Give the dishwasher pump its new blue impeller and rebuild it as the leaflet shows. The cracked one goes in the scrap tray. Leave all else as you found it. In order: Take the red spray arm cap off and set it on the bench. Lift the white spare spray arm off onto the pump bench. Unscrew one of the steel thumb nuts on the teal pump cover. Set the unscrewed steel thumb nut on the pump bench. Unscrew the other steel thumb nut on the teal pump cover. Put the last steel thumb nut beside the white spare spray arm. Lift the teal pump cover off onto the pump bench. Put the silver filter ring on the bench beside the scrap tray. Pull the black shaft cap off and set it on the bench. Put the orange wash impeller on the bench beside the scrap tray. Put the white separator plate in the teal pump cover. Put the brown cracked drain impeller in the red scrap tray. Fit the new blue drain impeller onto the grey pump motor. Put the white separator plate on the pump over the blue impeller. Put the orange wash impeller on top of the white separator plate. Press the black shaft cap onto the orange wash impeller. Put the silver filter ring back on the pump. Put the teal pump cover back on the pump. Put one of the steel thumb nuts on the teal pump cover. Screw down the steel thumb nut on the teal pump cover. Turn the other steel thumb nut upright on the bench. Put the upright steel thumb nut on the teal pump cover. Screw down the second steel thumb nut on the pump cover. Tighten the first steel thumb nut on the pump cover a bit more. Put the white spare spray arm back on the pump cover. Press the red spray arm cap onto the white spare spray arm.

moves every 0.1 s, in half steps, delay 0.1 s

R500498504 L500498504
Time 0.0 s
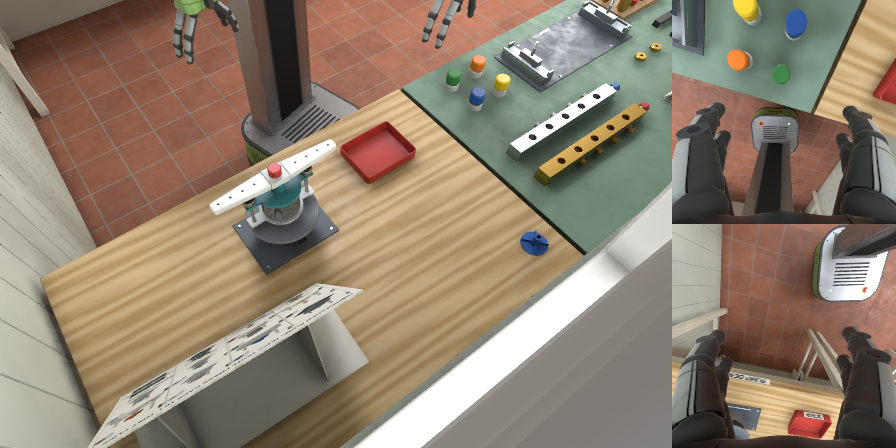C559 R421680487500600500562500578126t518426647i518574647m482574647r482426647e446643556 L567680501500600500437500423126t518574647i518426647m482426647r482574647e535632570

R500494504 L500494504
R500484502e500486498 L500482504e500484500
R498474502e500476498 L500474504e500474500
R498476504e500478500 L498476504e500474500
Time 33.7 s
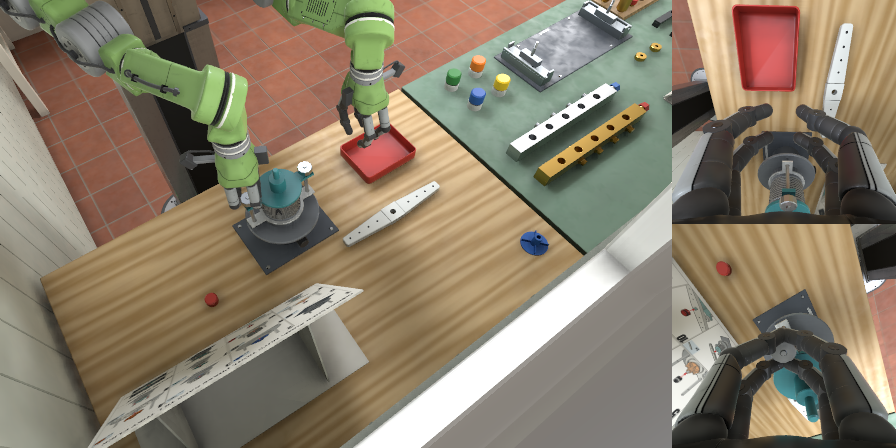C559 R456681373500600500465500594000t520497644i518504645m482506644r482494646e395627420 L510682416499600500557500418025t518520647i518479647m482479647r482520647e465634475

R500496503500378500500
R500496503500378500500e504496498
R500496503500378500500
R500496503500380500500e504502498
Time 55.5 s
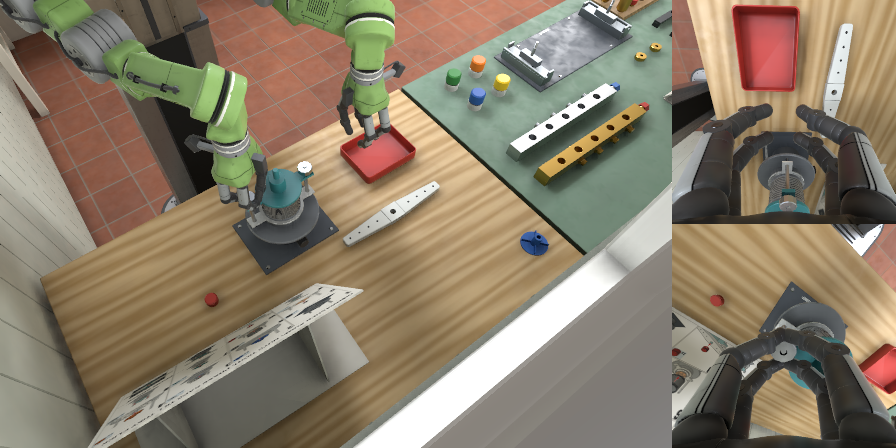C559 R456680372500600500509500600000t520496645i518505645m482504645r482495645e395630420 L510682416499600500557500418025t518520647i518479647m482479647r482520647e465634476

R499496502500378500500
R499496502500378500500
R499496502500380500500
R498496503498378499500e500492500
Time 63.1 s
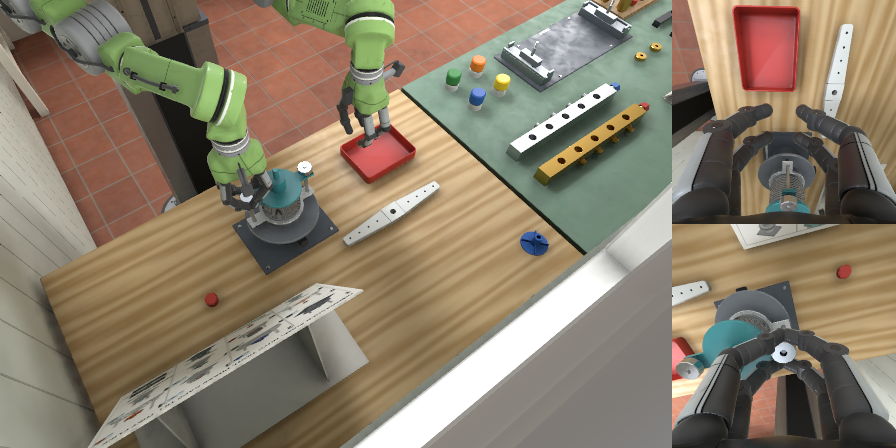C559 R456680373500600500417500444000t519496644i518505645m482504644r482495645e395627420 L510682416499600500557500418025t518520647i518479647m482479647r482520647e465634476

R498496503500412500500e501492498
R500492503500456500500
R499492502
hold
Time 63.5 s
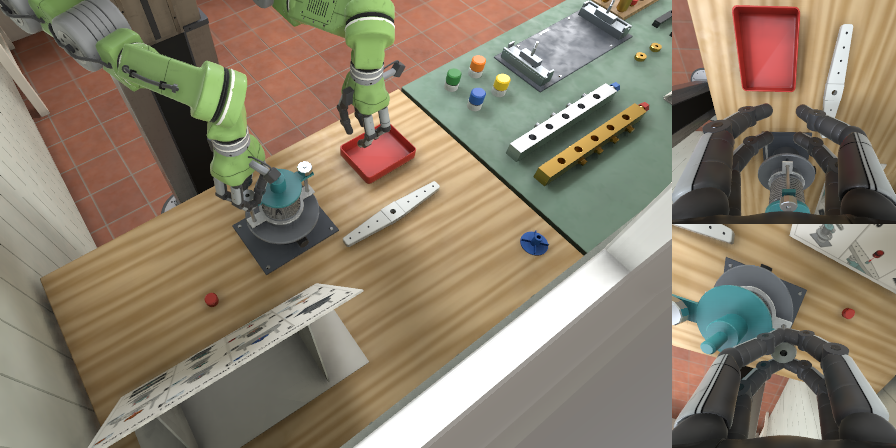C559 R456679373500600500446500416000t519496644i518505645m482504644r482494645e395626420 L510682416499600500557500418025t518520647i518479647m482479647r482520647e465634476

hold
Rt499505498i500489495m500491496r500511495
hold
R499486502 L492496497500512500500
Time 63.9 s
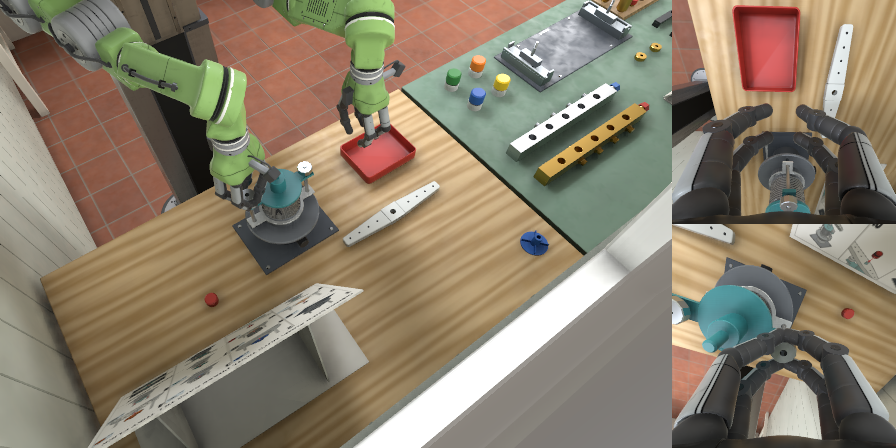C559 R456679373500600500446500416000t519495645i518505645m482505645r482494645e395625420 L510682416499600500557500418025t518520647i518479647m482479647r482520647e465634476

R497462500500502500500t499506497m500490495e503492495 L484488489500536500500
R490452486501520498500e506494487 L472480480500558500500
R478462458500550500500t499507497i500487494m500489495r500513494e506492475 L463476476498576499500e497486493
R468482434500578500500i500488494m500490495r500512494 L458474473498586499500
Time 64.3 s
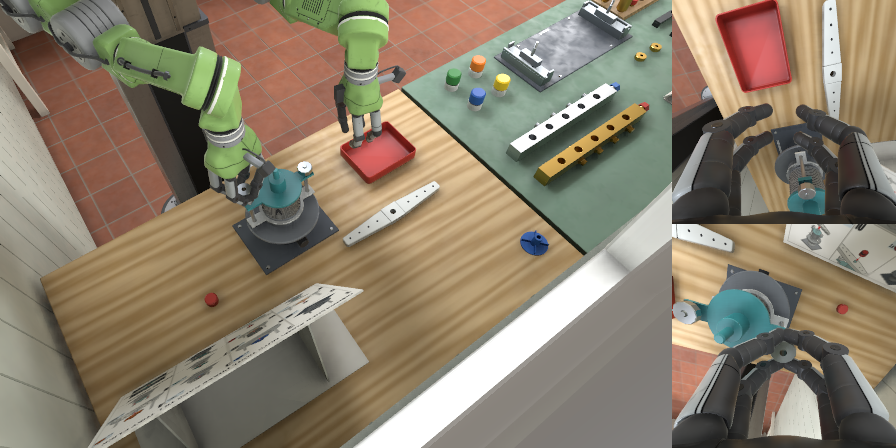C559 R454671369501600500432500427000t519495645i518505645m482505645r482494646e396624417 L506679413500600500521500402025t518520647i518479647m482479647r482520647e464631474

R462504422500598500500m500489495r500513494 L460474470500588500500
R465528424500608500500t499508496i500486493m500487494r500515493e500510476 L459476469500588500500e494486481
R472554442500612500500t499510495i500484492m500485493r500517492e498504482 L459480469500588500500e494492481
R479578461500614500500i500483491m500484492r500518491e498504489 L457482470500588500500e494494481
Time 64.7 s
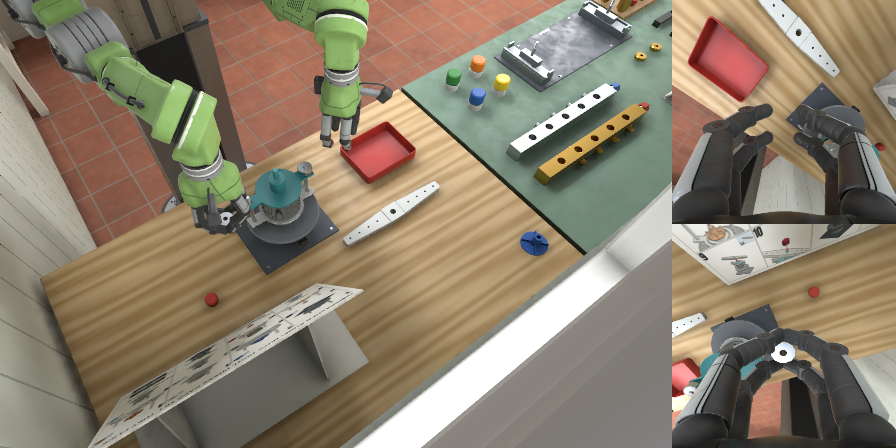C559 R448677354500600501400500494000t519496645i518505645m482504645r482494646e396625410 L498674406500600500458500409025t518520647i518479647m482479647r482520647e462628471

R484594474500614500500t499510495 L457484470499588502500e492490480
R488600482498606499500t499510495i500483491e499534492 L455492471499588502500e493494478
R493596485497588500500e498516496 L456496469500588500500e492494477
R495584489498568499500 L459496469500586500500e492490477
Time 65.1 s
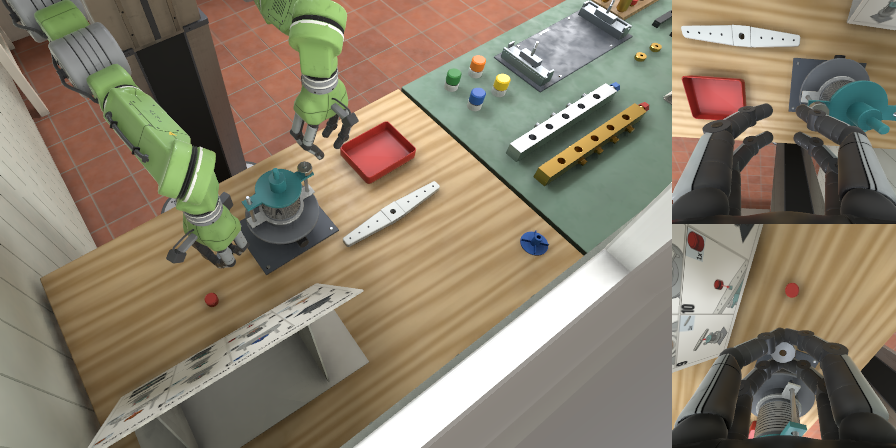C559 R446697348500600501423500564000t520497645i518504645m482503644r482494646e396629407 L489672398500600500411500453025t518520647i518479647m482479647r482520647e460626467

R496576495498546499500 L462502471499578502500
R498568496498528499500 L467512477499562502500
R498562499498516499500 L477524484500542500500
R499560504498508499500e502512497 L487538494500524500500e497510498
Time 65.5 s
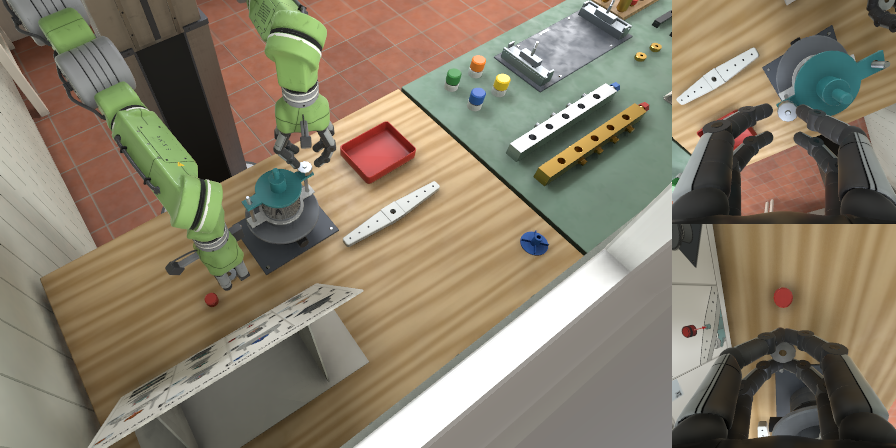C559 R445712346500600501442499581000t520497645i518504645m482503644r482494646e396636405 L483675392500600501400500498025t518520647i518479647m482479647r482520647e458626464

R499554504e504500498 L496540499e499514502
R500540503 L498530503497502500500
R500520503498500499500 L499514504
R500502503
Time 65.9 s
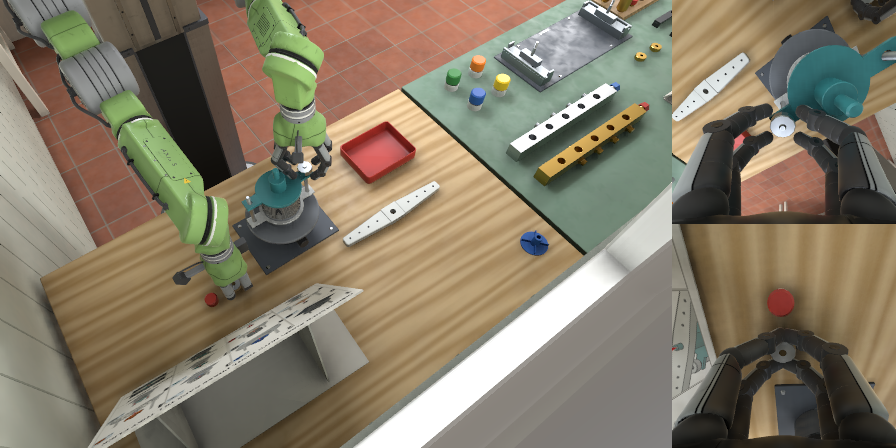C559 R445721347500600500443500582000t520497645i518504645m482503644r482494646e397636404 L482681392500600500400500503025t518520647i518479647m482479647r482520647e458628465

Rt499508496i500486493m500488494r500515492
Rt499506497i500488494m500491495r500513494
hold
hold
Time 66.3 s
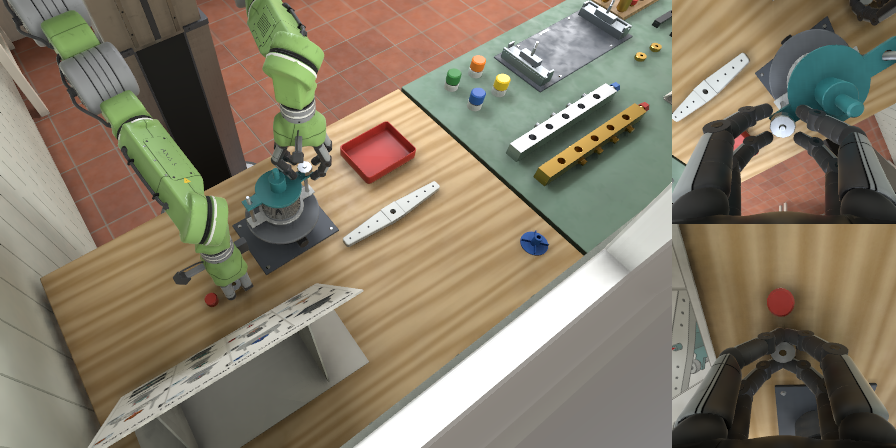C559 R445721347501600500443500582000t520496645i518504645m482504645r482494646e397636404 L482681392500600500400500503025t518520647i518479647m482479647r482520647e458628465

R500498503 L502500501
Re498552506
R500498503
hold
hold
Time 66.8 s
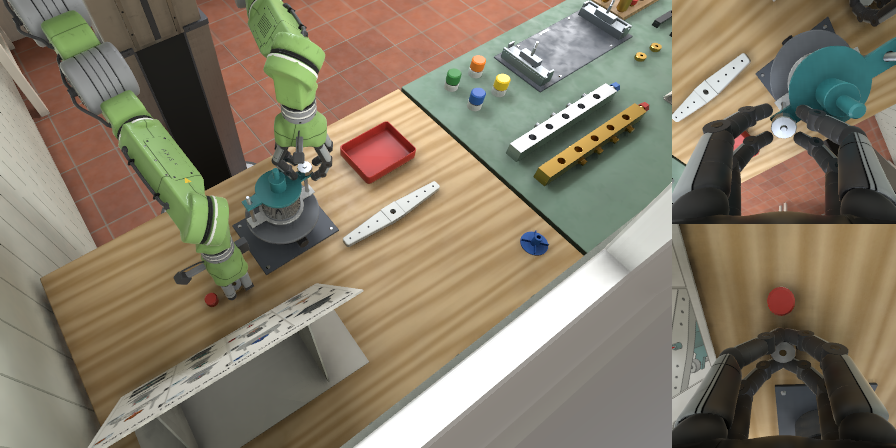C559 R445721347501600500443500582000t520496645i518504645m482504644r482494646e397636404 L483681392500600500400500503025t518520647i518479647m482479647r482520647e458628465

R499500502t499504498i500491496m500492497r500510495 L500500503500498500500t500495500i500506500m500505500r500495500
Rt499496500i500501499m500502500r500501498 L500500503500496500500
Rt499487502i500512501m500513502r500490501 L500500503500494500500t500495500i500506500m500505500r500495500
R500498503t499484502i500515501m500516502r500486501 L500500503500494500500t500495500i500506500m500505500r500494500
R500494503t499485501i500516501m500517502r500485501 L502500501500494500500t500495500i500506500m500505500r500495500
